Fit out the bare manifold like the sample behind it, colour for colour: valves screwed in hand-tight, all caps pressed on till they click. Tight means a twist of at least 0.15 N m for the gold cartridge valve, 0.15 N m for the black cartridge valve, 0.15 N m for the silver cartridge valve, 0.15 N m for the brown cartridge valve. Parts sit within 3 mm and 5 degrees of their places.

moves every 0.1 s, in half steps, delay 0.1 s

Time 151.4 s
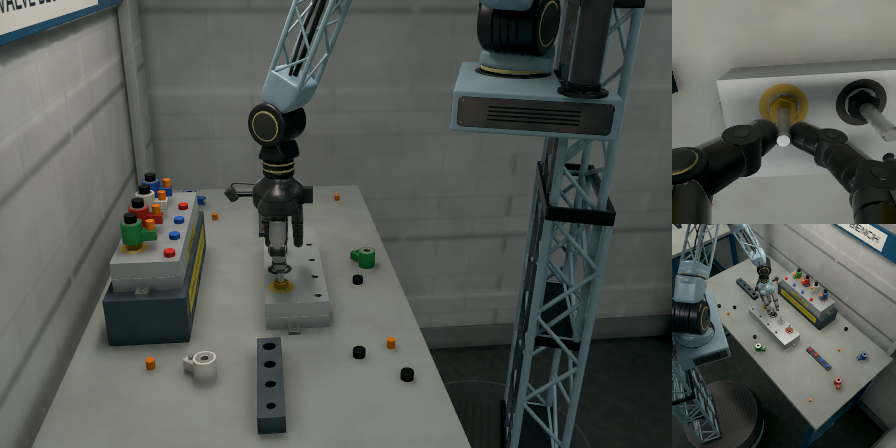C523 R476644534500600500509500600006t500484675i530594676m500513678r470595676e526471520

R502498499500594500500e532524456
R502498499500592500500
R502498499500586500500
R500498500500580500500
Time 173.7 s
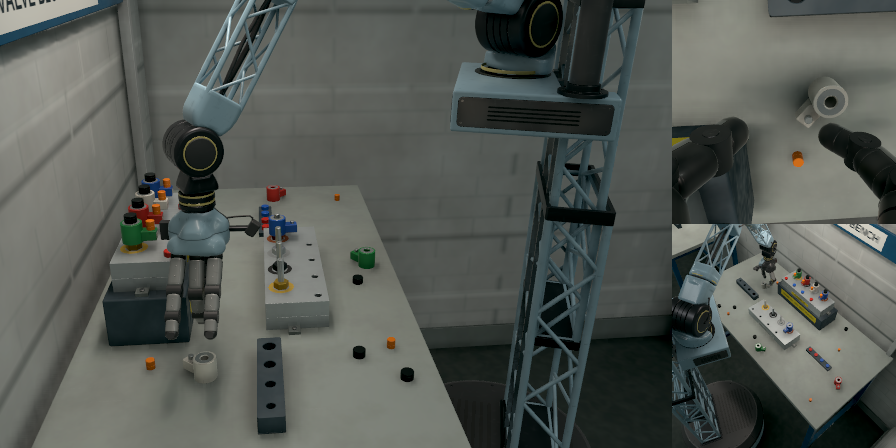C523 R445646490501600496504496400054t500460675i530625657m500538678r470624657e505484534

R485546434499488502500
R491544465
R496534486
R499520498498500501500
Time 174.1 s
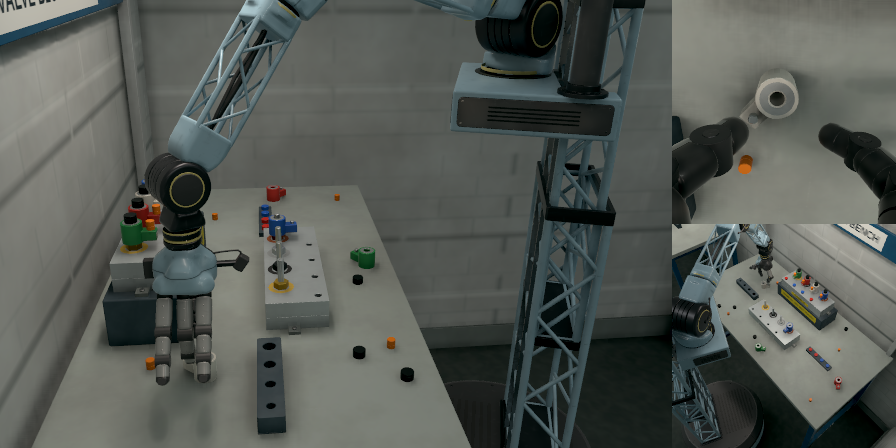C523 R442655478500600497511497401054t500460675i530625657m500538678r470624657e504499525

hold
hold
hold
R507502504498502501500
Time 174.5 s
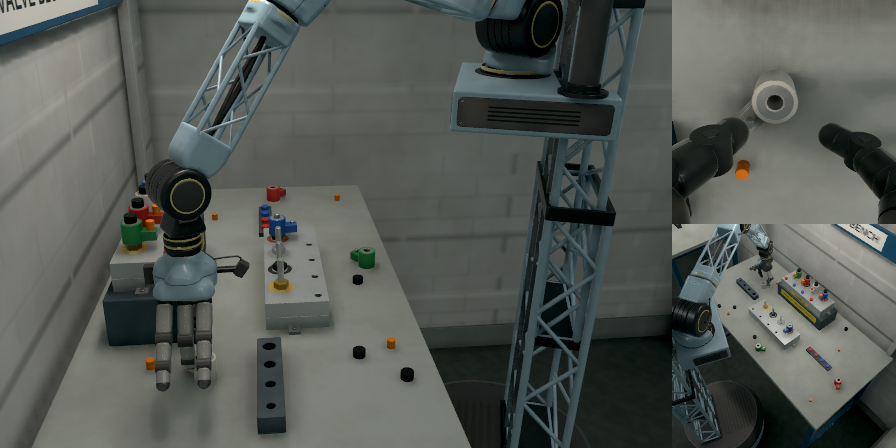C523 R442657477500600496511496401054t500460675i530625657m500538678r470624657e504501525

R515504509500504500500
R517508510500506500500
R517510508
R512518507500504500500
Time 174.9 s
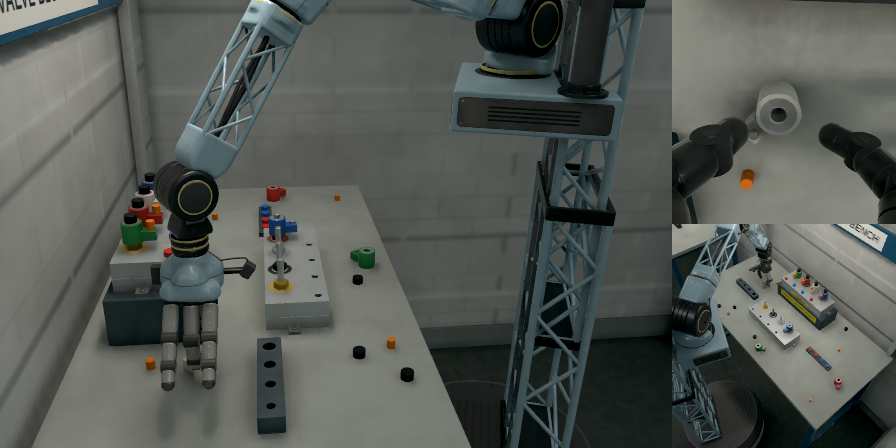C523 R445658479500600496508496400054t500460675i530625657m500538678r470624657e504500525

R510524506
R507526502
R502524499t500501500m500499500
R500518500t500504501m500496501
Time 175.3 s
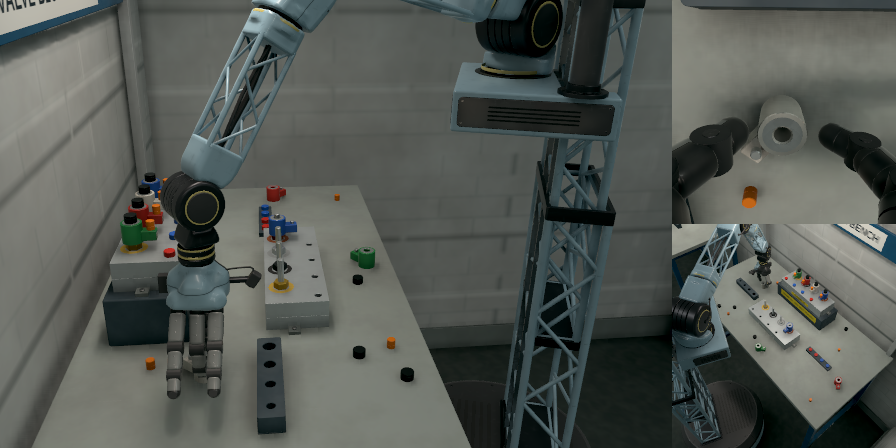C523 R447663480500600496507496400054t500460675i530625657m500538678r470624657e504502525

R501510502t500508501m500492501
Rt500511500m500489500
R501500502t500504500m500497500
Rt500507498i500498501m500490497r500498502
